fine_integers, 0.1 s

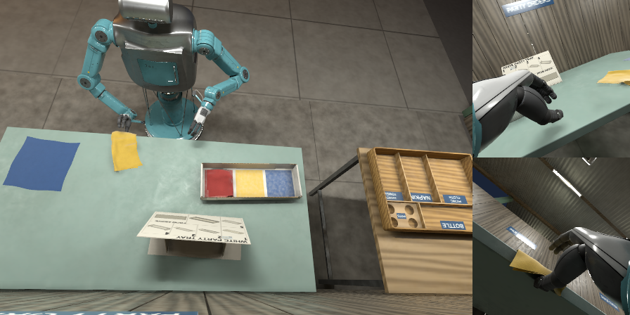R 452 -166 809, 99 9 12, -12 -1 99, 70, tips 15 4 124, 21 89 125, 4 90 125. L 470 193 891, 41 -46 -79, -89 0 -47, 27, tips 15 -26 124, 21 -68 125, 4 -68 125. Base. Camera 1164 285 2076, -42 11 -90, -1 99 13
45169,-16605,80915,10763,11786,13302,6984,1518,436,12416,2100,8885,12544,412,8956,12498,46973,19285,89076,-19675,22183,-10279,2667,1524,-2595,12439,2098,-6753,12521,394,-6771,12509,0,0,0

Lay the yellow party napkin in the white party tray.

45119,-16606,80664,10763,11787,13302,5635,1518,1436,12416,2100,8085,12544,412,8106,12498,46974,19287,89074,-19675,22182,-10278,2670,1531,-2561,12449,2101,-6809,12462,464,-6785,12565,2,-7,0
